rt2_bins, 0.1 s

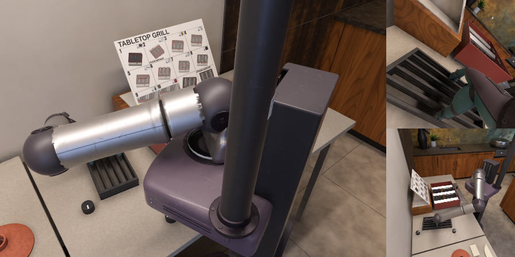R 528 -59 43, -1 -1 -100, -50 -87 2, 89, tips 15 -6 125, 24 99 125, 6 99 126, -9 40 66, -21 39 59. Base. Camera -151 461 833, 39 -67 -64, -86 -51 1

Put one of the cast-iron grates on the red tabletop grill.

0 128 128 127 128 128 128 18 128 128 128 128 128 128 128 128 128 128 128 128 128 128 128 128 128 128
